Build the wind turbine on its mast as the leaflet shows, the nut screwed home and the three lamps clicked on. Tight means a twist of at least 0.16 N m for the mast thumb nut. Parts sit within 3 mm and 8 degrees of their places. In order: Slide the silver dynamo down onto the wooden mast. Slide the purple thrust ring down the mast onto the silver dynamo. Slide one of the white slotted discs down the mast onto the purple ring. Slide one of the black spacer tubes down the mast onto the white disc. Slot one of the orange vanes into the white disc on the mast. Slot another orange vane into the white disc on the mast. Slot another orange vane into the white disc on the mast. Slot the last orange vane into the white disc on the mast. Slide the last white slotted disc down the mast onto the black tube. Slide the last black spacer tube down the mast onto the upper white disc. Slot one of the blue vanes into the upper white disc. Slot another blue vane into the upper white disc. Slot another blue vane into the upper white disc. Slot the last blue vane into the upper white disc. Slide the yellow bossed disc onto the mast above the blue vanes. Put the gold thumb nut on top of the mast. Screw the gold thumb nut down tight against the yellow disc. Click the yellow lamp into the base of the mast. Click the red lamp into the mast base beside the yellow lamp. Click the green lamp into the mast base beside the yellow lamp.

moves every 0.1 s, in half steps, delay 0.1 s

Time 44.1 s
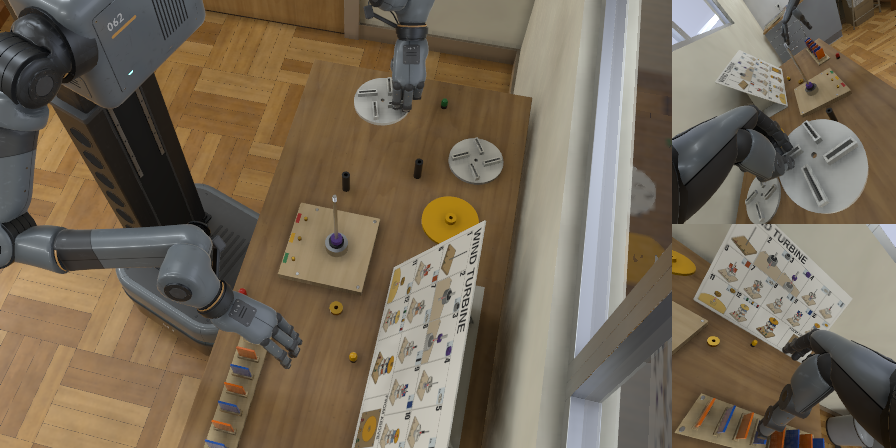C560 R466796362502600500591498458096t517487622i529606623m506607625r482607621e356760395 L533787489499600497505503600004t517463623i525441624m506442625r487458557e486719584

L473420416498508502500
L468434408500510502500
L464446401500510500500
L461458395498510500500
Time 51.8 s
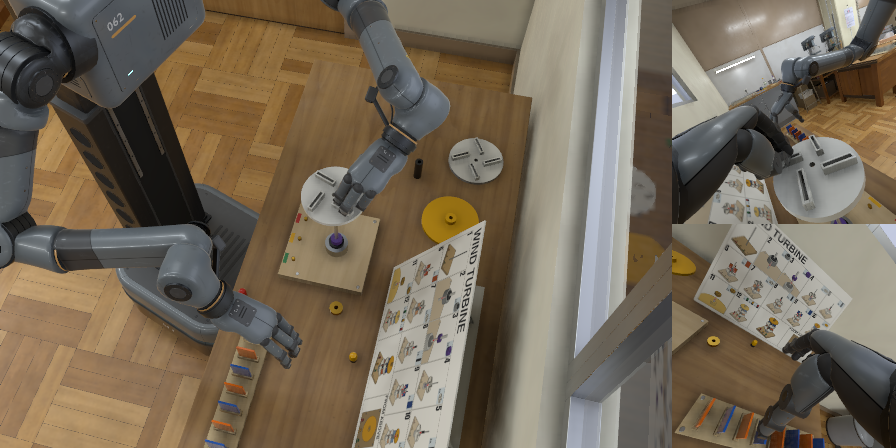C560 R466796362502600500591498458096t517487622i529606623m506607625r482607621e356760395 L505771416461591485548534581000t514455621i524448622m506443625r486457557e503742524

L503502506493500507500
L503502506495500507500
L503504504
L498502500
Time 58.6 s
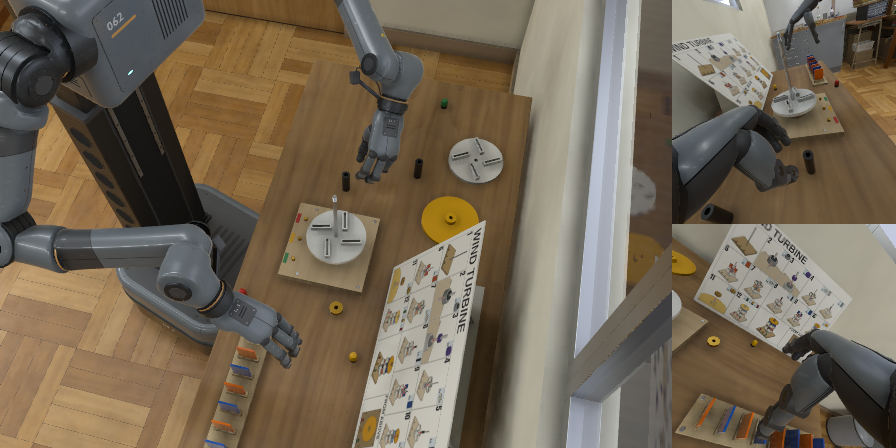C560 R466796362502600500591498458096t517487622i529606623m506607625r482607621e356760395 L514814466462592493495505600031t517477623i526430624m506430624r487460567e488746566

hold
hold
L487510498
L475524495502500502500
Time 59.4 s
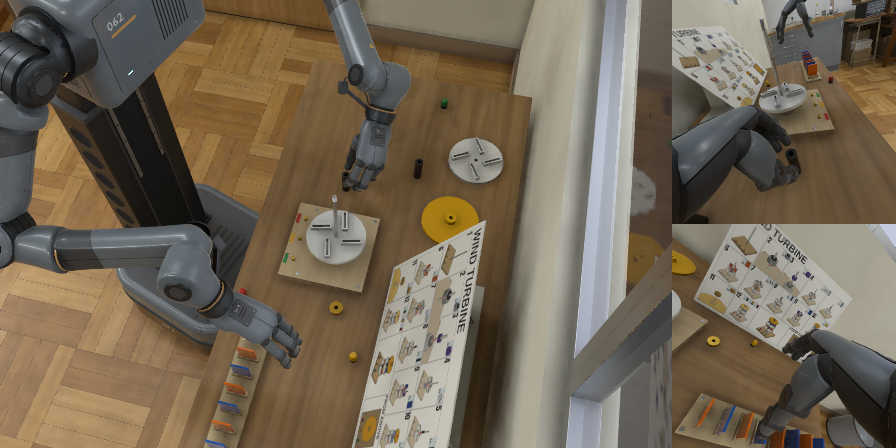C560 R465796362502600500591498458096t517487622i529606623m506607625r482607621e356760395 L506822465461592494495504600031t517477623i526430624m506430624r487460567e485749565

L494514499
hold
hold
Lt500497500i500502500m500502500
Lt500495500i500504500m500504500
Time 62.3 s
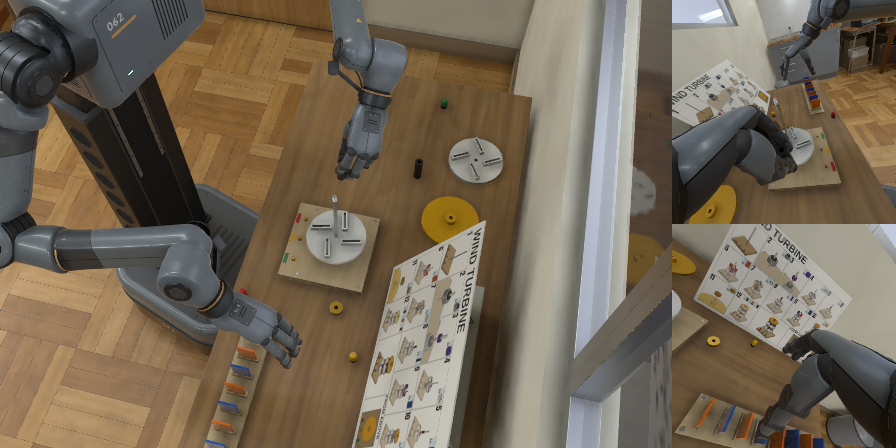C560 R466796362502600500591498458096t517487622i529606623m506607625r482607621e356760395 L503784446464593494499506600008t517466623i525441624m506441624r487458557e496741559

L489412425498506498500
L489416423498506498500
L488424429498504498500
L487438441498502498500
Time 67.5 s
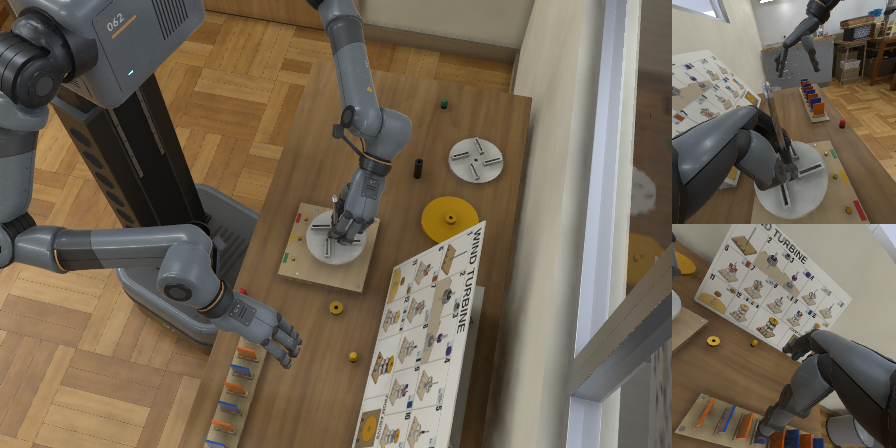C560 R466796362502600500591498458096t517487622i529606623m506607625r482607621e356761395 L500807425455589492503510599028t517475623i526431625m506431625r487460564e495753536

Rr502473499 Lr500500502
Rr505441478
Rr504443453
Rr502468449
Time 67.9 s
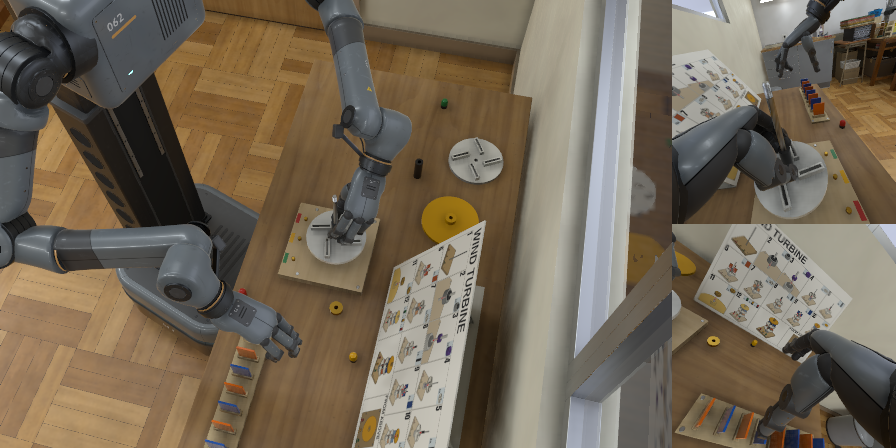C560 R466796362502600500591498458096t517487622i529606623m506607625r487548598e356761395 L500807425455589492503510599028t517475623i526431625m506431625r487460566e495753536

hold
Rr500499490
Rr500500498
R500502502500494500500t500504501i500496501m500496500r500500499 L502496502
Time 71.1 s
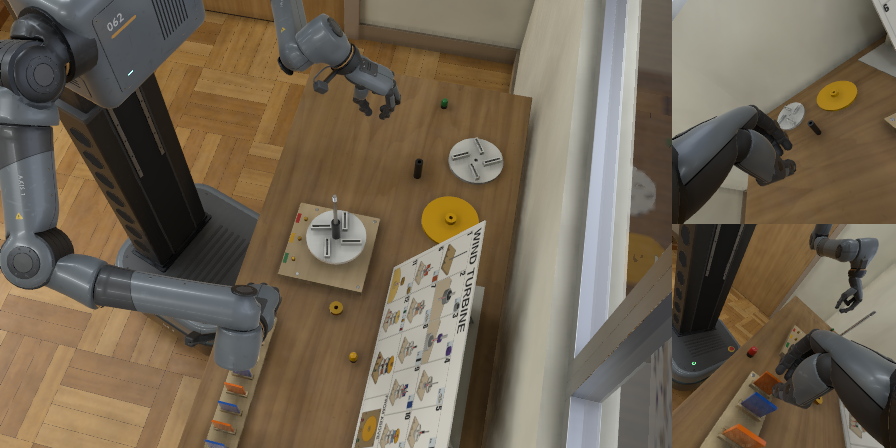C560 R459819381502599511522489597013t516532624i525561624m506562625r487540567e378751380 L519795490502600500401502513014t517468623i525438624m506437624r487460567e462757575

R496514501
hold
hold
Rt500504500i500498500m500497500
Rt500506500i500496500m500495500
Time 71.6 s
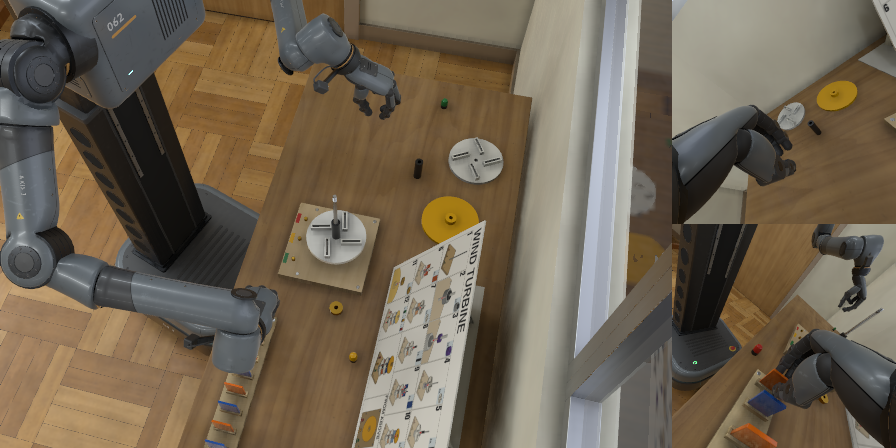C560 R459821381502599511522489597013t516532624i525561624m506561625r487540567e378751380 L519795490502600500401502513014t517468623i525438624m506437624r487460567e462757575

Rt500506500i500495500m500494500
Rt500506500i500495500m500494500
Rt500505500i500495500m500494500
Rt500502499i500499500m500499499
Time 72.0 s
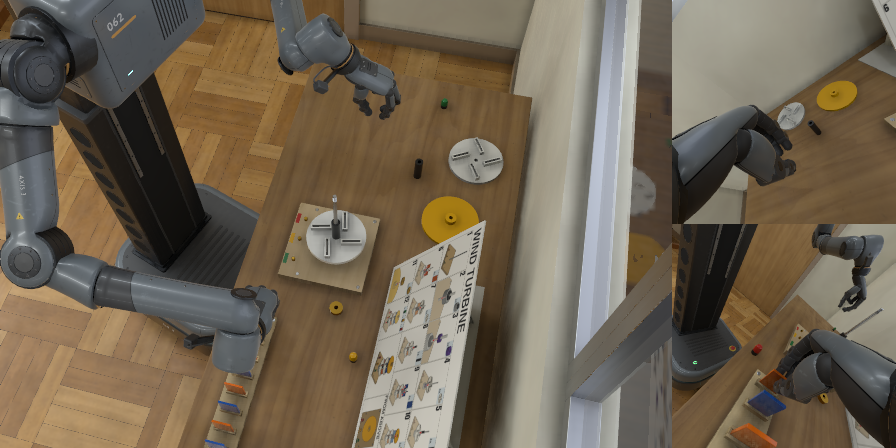C560 R459820381502599511522489597001t516538624i524557625m506555625r487540567e378751380 L519795490502600500401502513014t517468623i525438624m506437624r487460567e462757575

Rt502514494i500494497m500494496r500500499
Rt504527488i499488495m500488493r500500497
Rt505534482i499483492m500484491
Rr500500497
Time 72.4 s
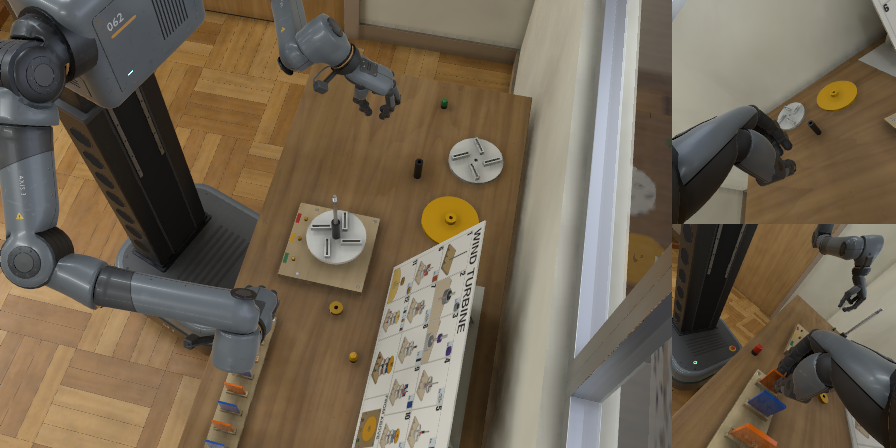C560 R459821381502599511522489597000t516540623i524556624m506554624r487540565e378751380 L519795490502600500401502513014t517468623i525438624m506437624r487460567e462757575

Rt505532483m500484491r500500497
Rr500500497
Rr500500497
R500496500
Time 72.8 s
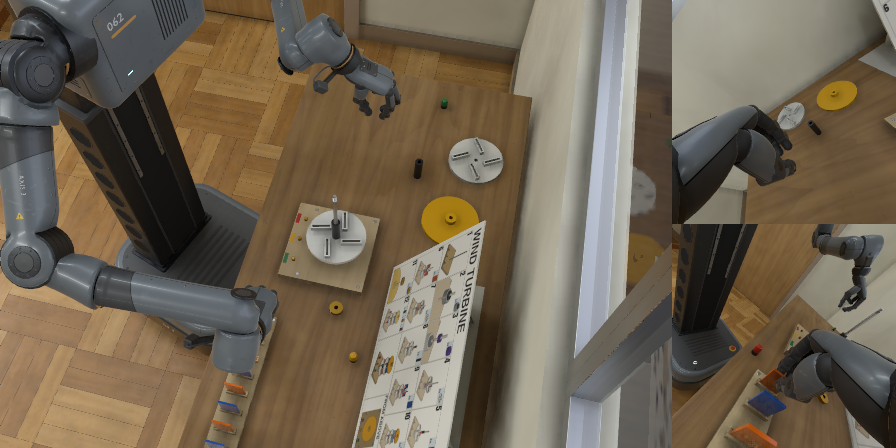C560 R459820381502599511522489597000t516541623i524555624m506554624r487540561e378751380 L519795490502600500401502513014t517468623i525438624m506437624r487460567e462757575

R500484500r500501497
R504470501
R519460504
R539456511500498500500r500501499
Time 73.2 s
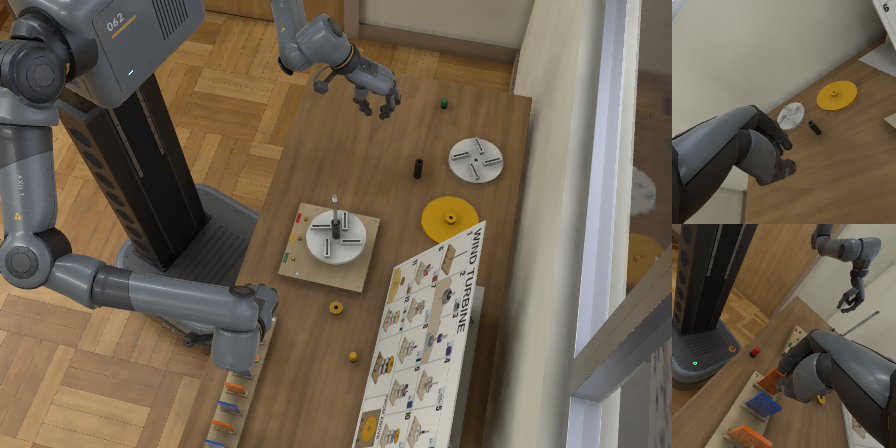C560 R460816381502599511522489597000t516541623i524555624m506554624r487541558e377750379 L519795490502600500401502513014t517468623i525438624m506437624r487460567e462757575

R565456520500494500500
R587456528500492500500
R600458533500492500500
R603460539500492500500
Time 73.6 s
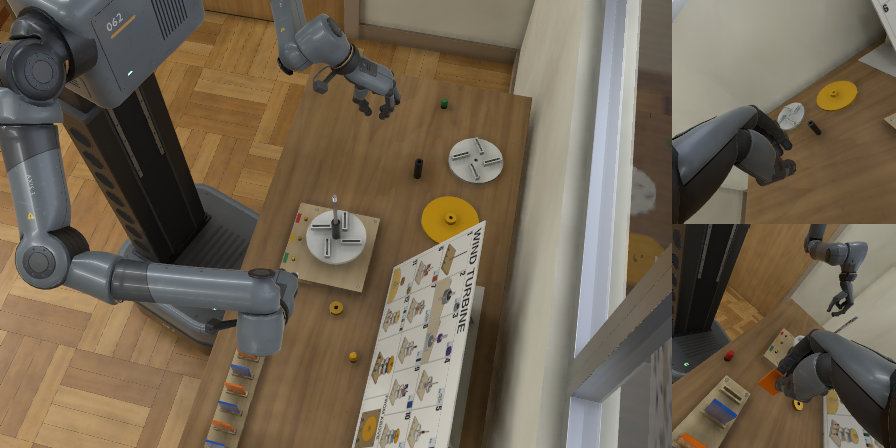C560 R475807385501599511518489598000t516541623i524555624m506554624r487542557e393749380 L519795490502600501401502513014t517468623i525438624m506437624r487460567e462757575

R603468547500490500500
R599474556500490498500
R592480564500488498500
R585478571500488498500
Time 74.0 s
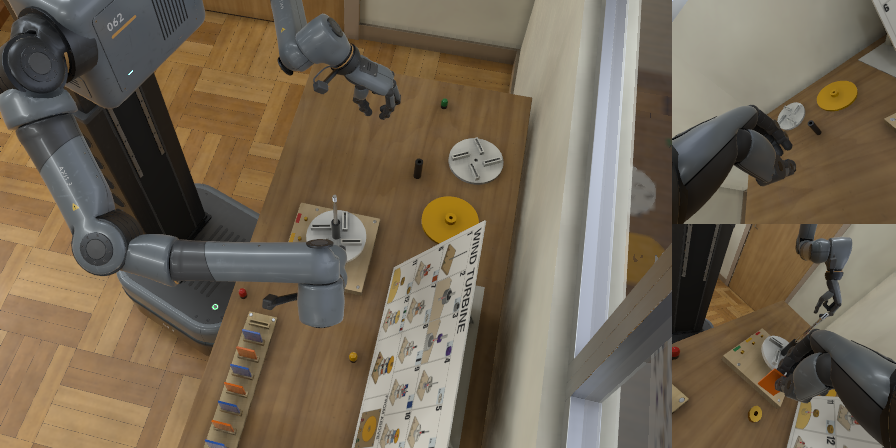C560 R497800396500599512511488599000t516541623i524555624m506554624r487542557e416744386 L519795490502600501401502513014t517468623i525438624m506437624r487460567e462757575

R567472583498486500500
R546470591498486500500e549480533
R513484577500490498500
R486506552502492498500
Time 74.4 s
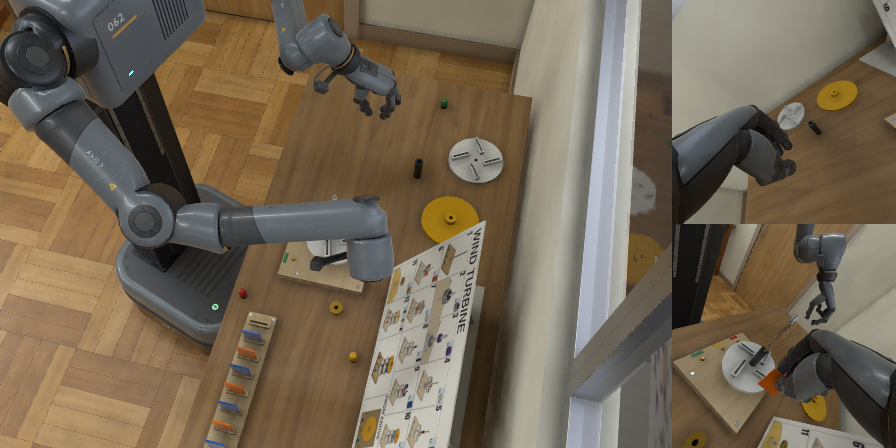C560 R510795414499599511500489599000t516541623i524555624m506554624r487542557e427741393 L519795490502600500401502513014t517468623i525438624m506437624r487460567e462757575

R478526525
R487532507
R494522499
R498510500
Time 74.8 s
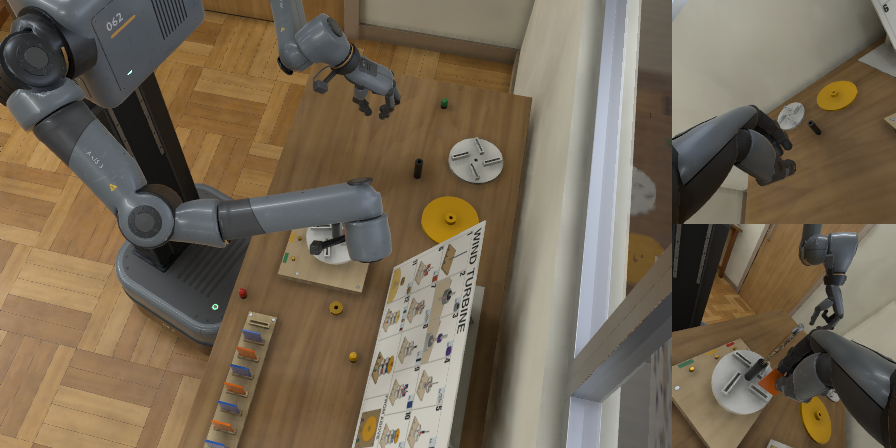C560 R506800419499599512498488599000t516541623i524555624m506554624r487542557e424744394 L518795489502600500401502513014t517468623i525438624m506437624r487460567e462757575

L500500502
hold
hold
hold
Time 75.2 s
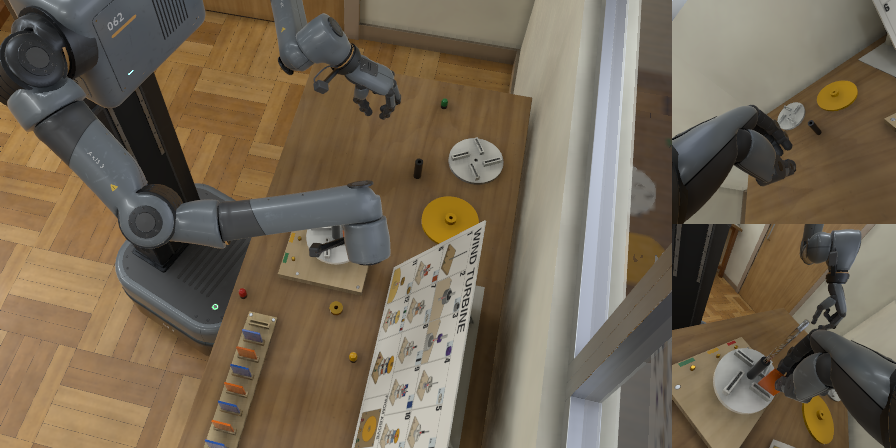C560 R506800419499599512498488599000t516541623i524555624m506554624r487542557e424744394 L519795490502600500401502513014t517468623i525438624m506437624r487460567e462757575

R500506500496500503500
R500510500495500505500
R500512502
R500512500
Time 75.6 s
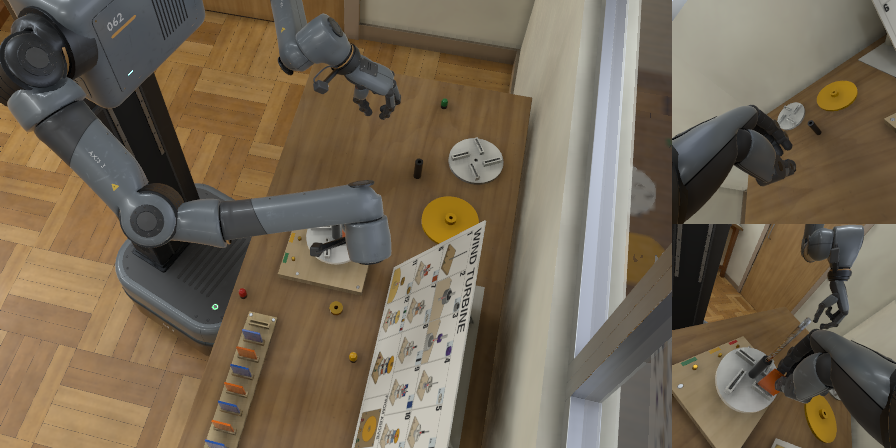C560 R506802419497599510498490600000t516541623i524555624m506554624r487542557e425744395 L519795490502600500401502513014t517468623i525438624m506437624r487460567e462757575

R500508500t506531484i499482492r500501499
R500504502
hold
R498502500
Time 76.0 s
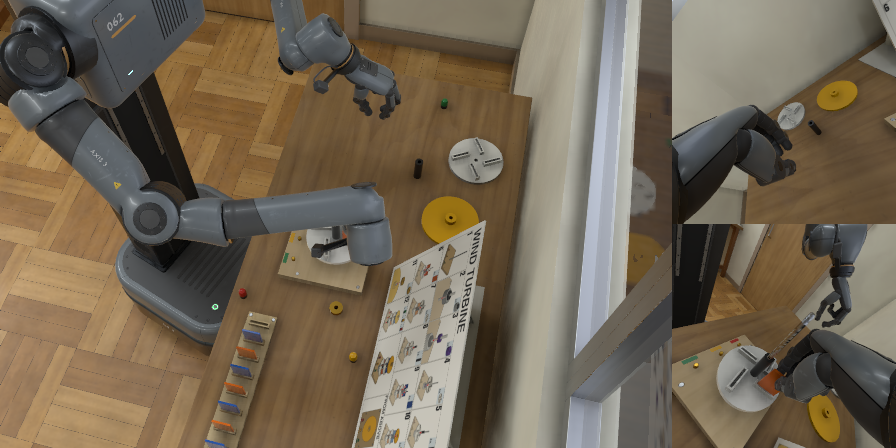C560 R506804419497599510498490600000t516541623i524555624m506554624r486543556e426744396 L519795490502600500401502513014t517468623i525438624m506437624r487460567e462757575

hold
R498500498
R502500498
R504502497
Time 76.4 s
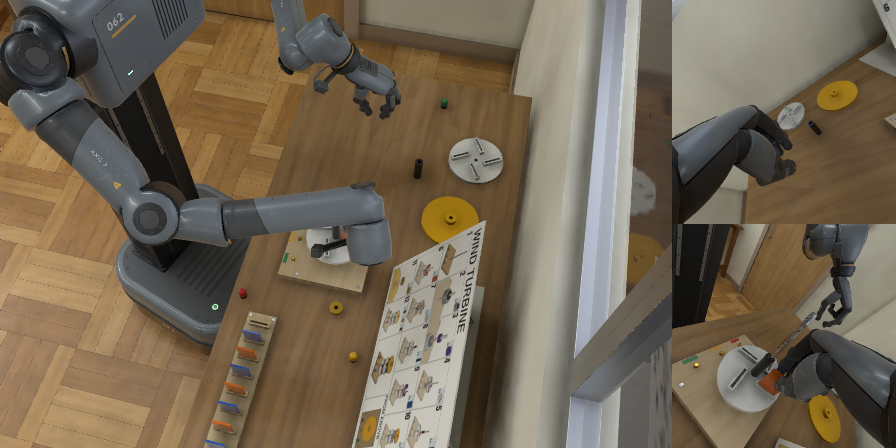C560 R506804419497600510498490600000t516541623i524555624m506554624r486543556e425744395 L519795490502600500401502513014t517468623i525438624m506437624r487460567e462757575

R502504500
R498506502
hold
R498502500
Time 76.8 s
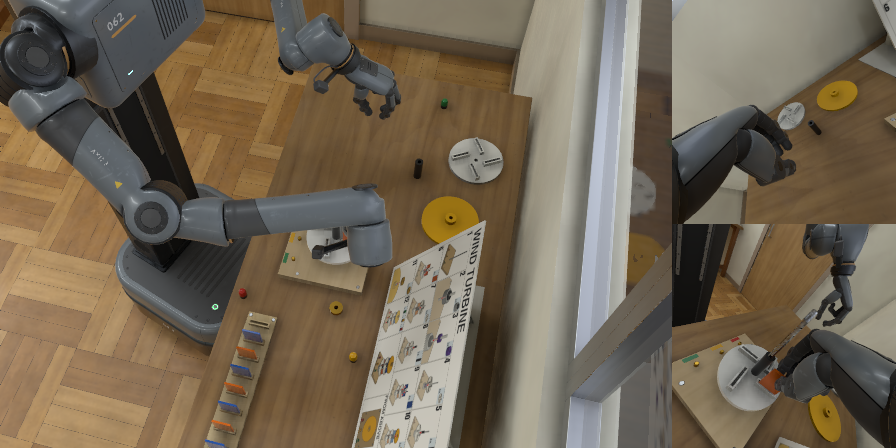C560 R506805419497599510498490600000t516541623i524555624m506554624r486543556e426744396 L519795490502600500401502513014t517468623i525438624m506437624r487460567e462757575

hold
hold
R500502500
R500504500t504524489i499486494m500488493
R500504500t501508497i500495498m500496498
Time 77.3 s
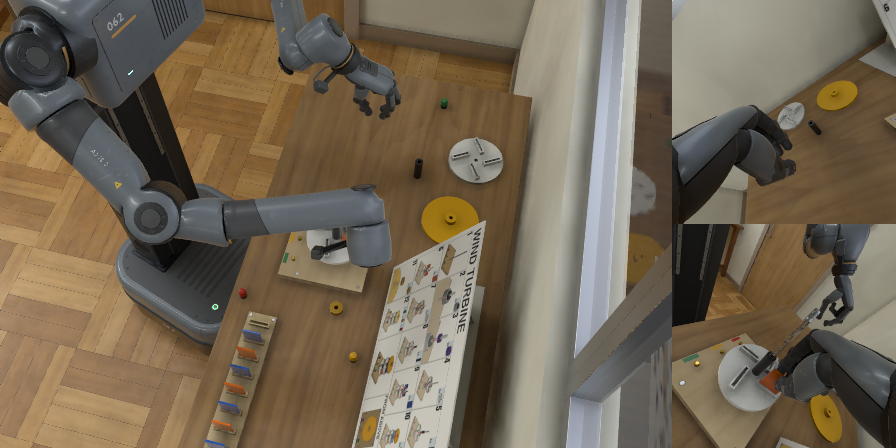C560 R506805419497599510498490600000t516541623i524555624m506554624r486543556e426745396 L519795490502600500401502513014t517468623i525438624m506437624r487460567e462757575

R500504500t500499500i500501500m500501500
Rt500499500i500501500m500501500
Rt500499500i500502500m500502500
Rt500499500i500502500m500502500
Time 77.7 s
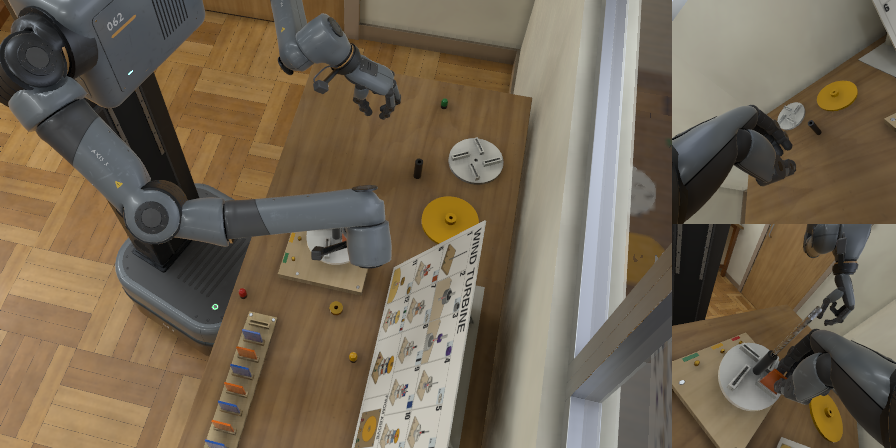C560 R506806419497599510498490600002t516538623i524557625m506556625r486543556e426745396 L519795490502600500401502513014t517468623i525438624m506437624r487460567e462757575

Rt500495500i500505500m500505500r500499502
Rt500494500r500499505
Rt501496500i500502500r500499505
Rr500499505
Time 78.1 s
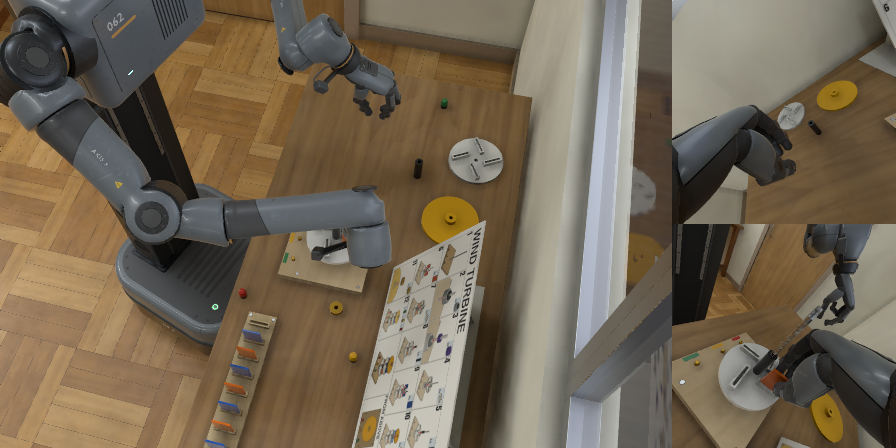C560 R506806419497599510498490600012t516533623i525562625m506561625r487542560e426745396 L519795490502600500401502513014t517468623i525438624m506437624r487460567e462757575

Rr500499505
Rr500499505
R500498500
R502482500
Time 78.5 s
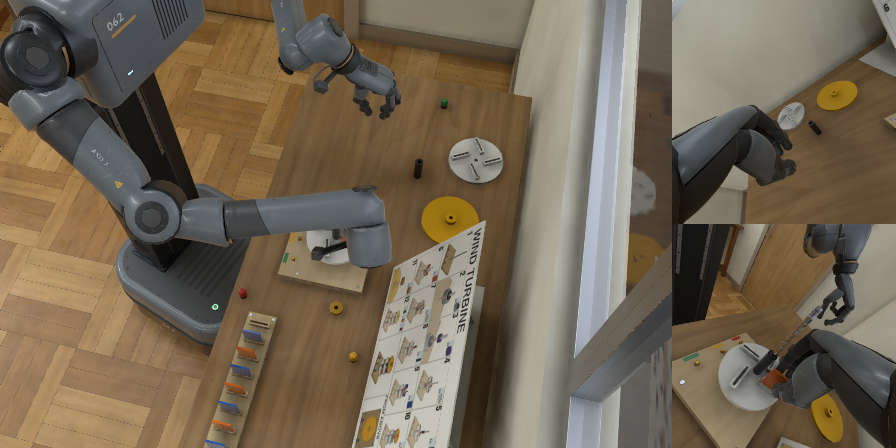C560 R506806419497599510498490600012t517533623i525561625m506561625r487540566e426745396 L519795490502600500401502513014t517468623i525438624m506437624r487460567e462757575

R506462499
R519454492
R525456481500502500500
R494476456500506500500
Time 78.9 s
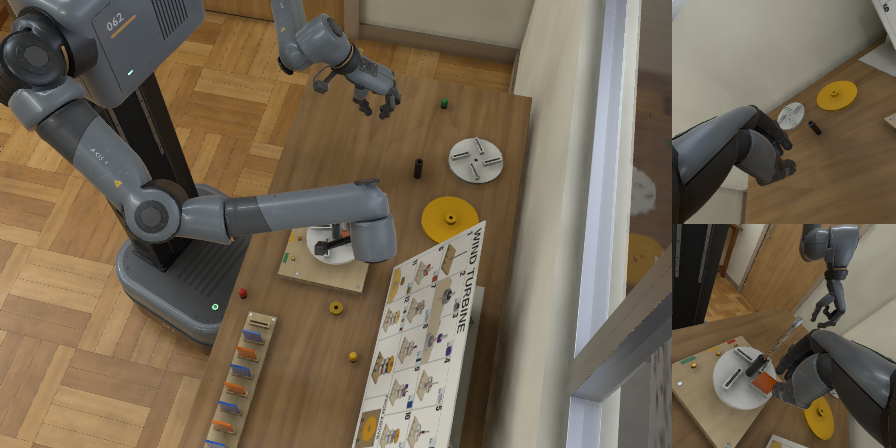C560 R509797417497600510499490600012t517533623i525561625m506561625r487540567e428741395 L519795490502600500401502513014t517468623i525438624m506437624r487460567e462757575

R445500429500510500500
R418512414502512500500
R416508413502510498500e412514446
R418504416502510500500
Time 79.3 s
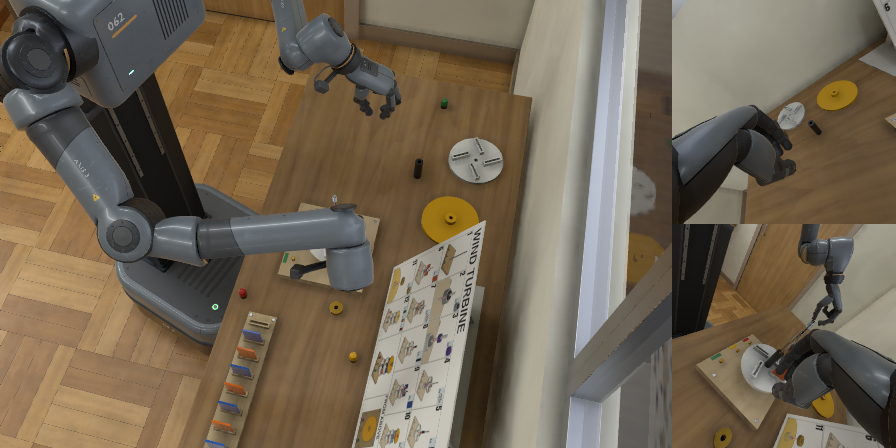C560 R495798400499599510506490599012t517533623i525561625m506561625r487540567e412745385 L518795490502600500401502513014t517468623i525438624m506437624r487460567e462757575

R422504422502510500500
R422508424500510500500
R421516420500510500500
R423526419502510500500
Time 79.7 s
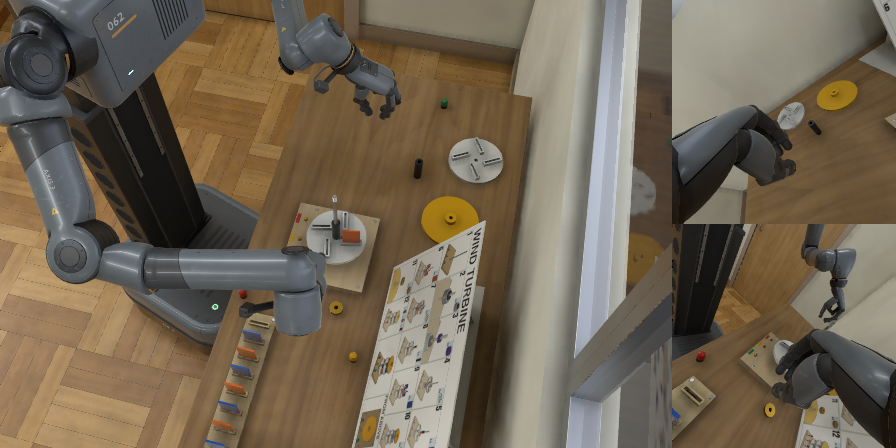C560 R478800383501599510514490598012t517533623i525561625m506561625r487540567e395746378 L519795490502600500401502513014t517468623i525438624m506437624r487460567e462757575

R423534419502510502500
R431538430500508502500
R441542440500508500500
R459534455500506500500
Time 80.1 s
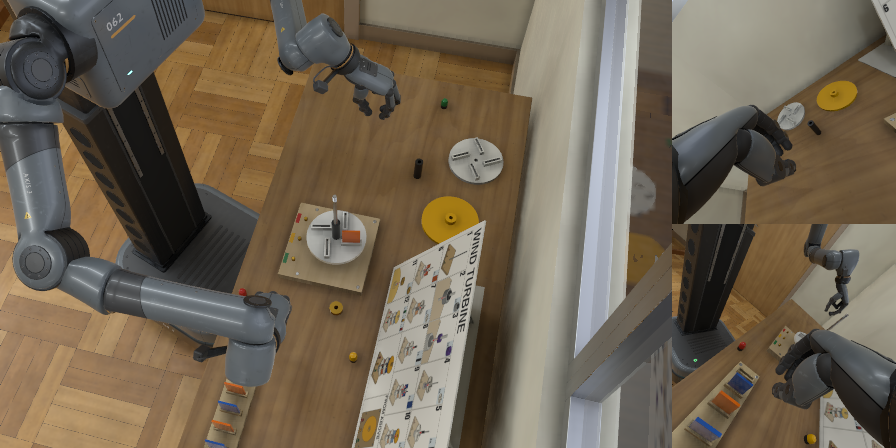C560 R463808368502599511521488597012t517533623i525561625m506561625r487540567e385746376 L519795490502600500401502513014t517468623i525438624m506437624r487460567e462757575

R472522469
R485510485498502500500
R495504495
hold
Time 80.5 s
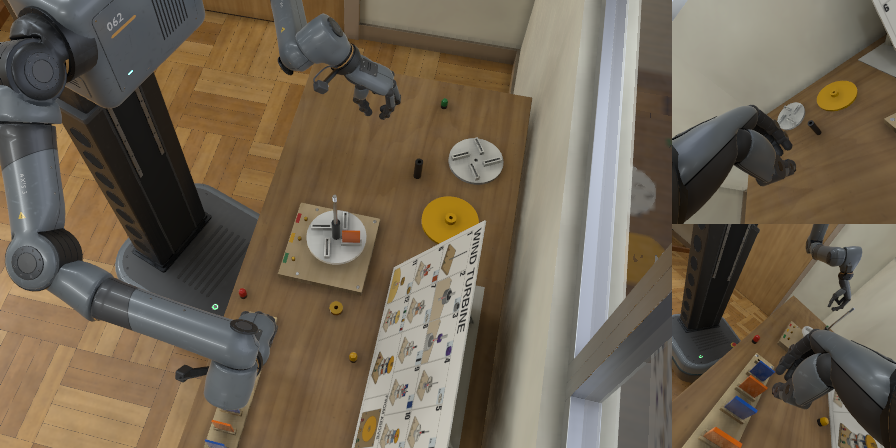C560 R459811364502599511522489597012t517533623i525561625m506561625r487540567e383746376 L519795490502600500401502513014t517468623i525438624m506437624r487460567e462757575

hold
R494512499
R487524496
R479532498
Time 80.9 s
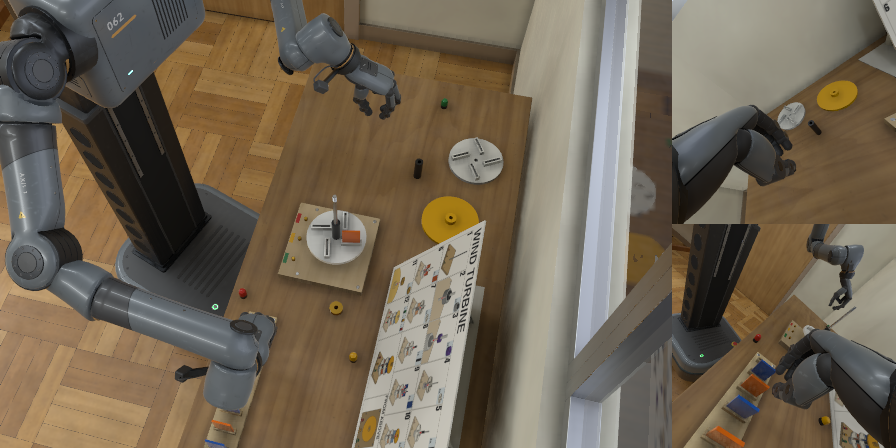C560 R458813363502599511522489597012t517533623i525561625m506561625r487540567e383746377 L519795490502600500401502513014t517468623i525438624m506437624r487460567e462757575

R478534500
R482532501
R490524502
hold
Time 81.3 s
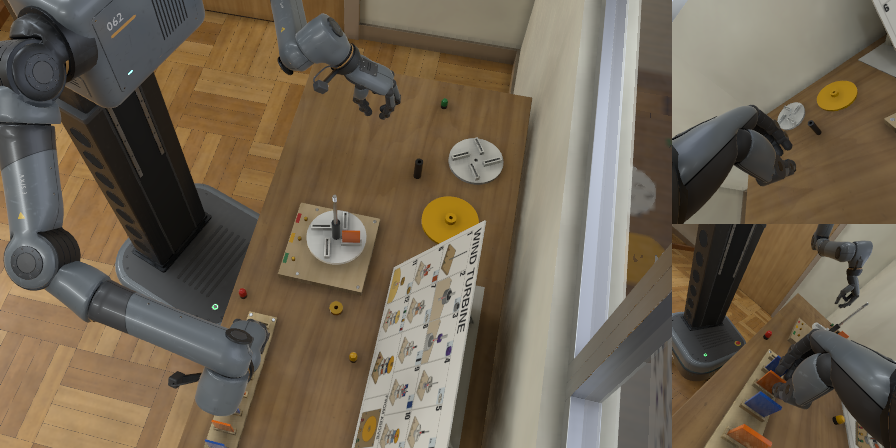C560 R454820363502599511522489597012t517533623i525561625m506561625r487540567e382748378 L519795490502600500401502513014t517468623i525438624m506437624r487460567e462757575

R500504500
Rt500502500i500497500m500497500
Rt500504500i500495500m500495500
Ri500495500m500495500
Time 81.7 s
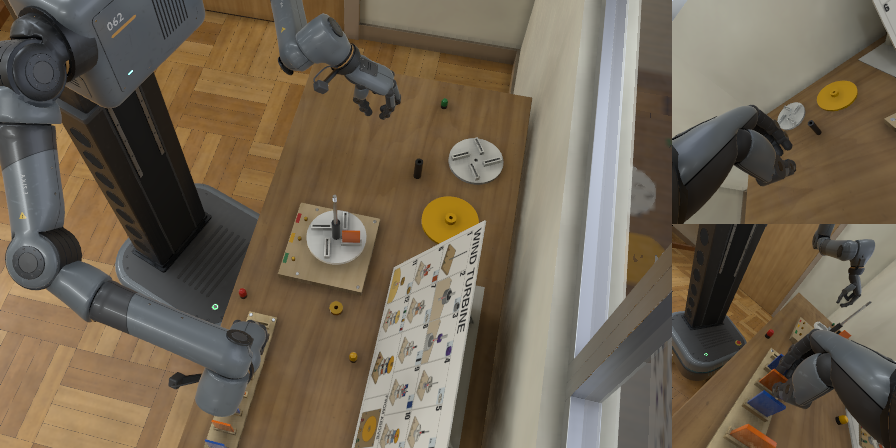C560 R454820363502599511522489597008t517534623i525559625m506559625r487540567e382748378 L519795490502600500401502513014t517468623i525438624m506437624r487460567e462757575

Rt500504500i499495500m500494500
Rt500504500i499495500m500494500
Rt500501500m500498500
Rt501512495i500494497m500495496r500500499
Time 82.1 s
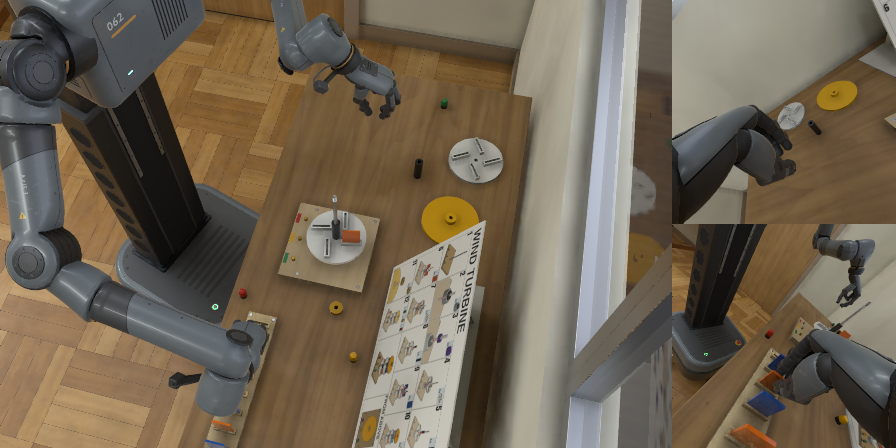C560 R455820363502599511522489597001t517536624i524554625m506554626r487540567e382748378 L519795490502600500401502513014t517468623i525438624m506437624r487460567e462757575

Rt503525489i499489494m500490493r500500497
Rt505533483i499485492m500486491
Rr500500497
Rt504530485i499483493m500485492r500500497
